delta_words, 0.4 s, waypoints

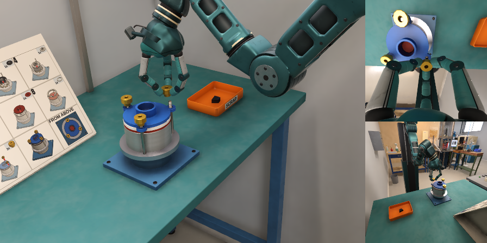R -63 449 919, 0 100 1, 90 -1 43, 20, tips 0 -18 151, 16 9 151, -15 9 151. Base. Camera 1494, -3 51 86, 100 6 0

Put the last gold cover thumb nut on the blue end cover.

R right 1 down 4 tipaway 0 close 14t500521488i473484480m525485482 B500500500
